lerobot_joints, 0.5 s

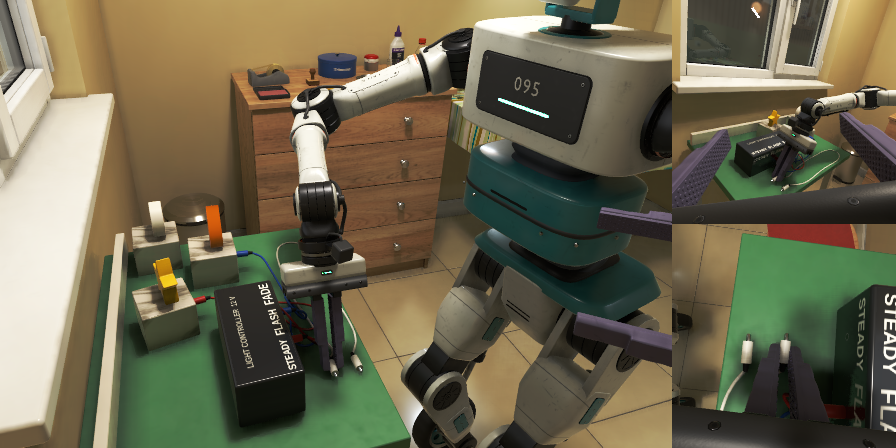R joints 68 27 -88 92 -106 61 -12, 472 -4 762, 8 36 -93, 97 -22 0, 11. L joints -13 30 55 126 -57 87 -24, 335 292 1081, 53 -85 -7, -79 -51 34, 128. Torso joints 330. Base. Camera 769 523 1366, -43 -75 -50, -87 49 2
{"right_j1.pos": 68.0, "right_j2.pos": 26.7, "right_j3.pos": -88.3, "right_j4.pos": 92.3, "right_j5.pos": -105.6, "right_j6.pos": 61.2, "right_j7.pos": -11.9, "right_grip.pos": 9, "left_j1.pos": -13.4, "left_j2.pos": 29.8, "left_j3.pos": 54.8, "left_j4.pos": 125.9, "left_j5.pos": -57.2, "left_j6.pos": 87.1, "left_j7.pos": -24.4, "left_grip.pos": 100, "t1.pos": 329.9, "forward.pos": 0.0, "left.pos": 0.0, "turn_left.pos": 0.0}

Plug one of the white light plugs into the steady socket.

{"right_j1.pos": 67.6, "right_j2.pos": 22.5, "right_j3.pos": -87.3, "right_j4.pos": 99.6, "right_j5.pos": -123.5, "right_j6.pos": 69.3, "right_j7.pos": 34.4, "right_grip.pos": 0, "left_j1.pos": -13.4, "left_j2.pos": 29.8, "left_j3.pos": 54.8, "left_j4.pos": 125.9, "left_j5.pos": -57.2, "left_j6.pos": 87.1, "left_j7.pos": -24.4, "left_grip.pos": 100, "t1.pos": 329.9, "forward.pos": -0.1, "left.pos": 0.0, "turn_left.pos": 0.0}
